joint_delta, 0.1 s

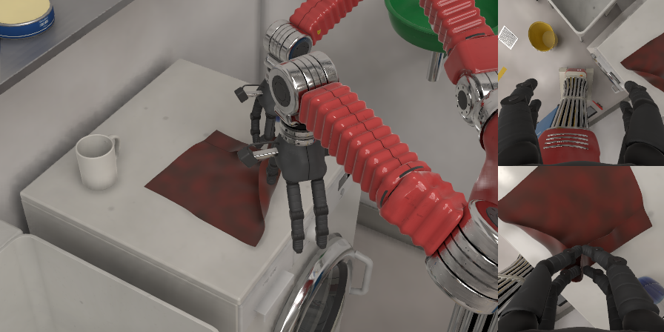R joints 4 115 -12 121 -78 58 -70, 401 -459 940, 16 2 -99, 13 -99 0, 0, tips 19 -4 148, 18 7 149, -18 9 148, -18 -8 147. L joints 126 5 -94 78 -59 95 -17, 467 -60 1144, 0 0 -100, 0 -100 0, 126, tips 18 74 147, 18 -74 147, -18 -74 147, -18 74 147. Torso joints 386. Camera 745 720 1973, -19 -72 -67, -97 24 1

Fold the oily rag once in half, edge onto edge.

R539490427528486497404501t500508497i500486494m500491496r500509496 L500500500500499500500500
